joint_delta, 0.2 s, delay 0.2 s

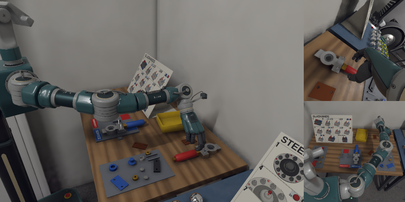R joints 84 51 -84 44 49 -91 95, 602 -584 951, 0 0 -100, -20 -98 0, 50, tips 15 14 124, 24 79 126, 7 79 125, -10 41 66, -21 39 60. Torso joints 680. Base. Camera 51 -1087 1530, 49 74 -46, 83 -56 -1

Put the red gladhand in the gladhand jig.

R450476509456498550512501t500500500i500500500r500500499l500500500 B500500500
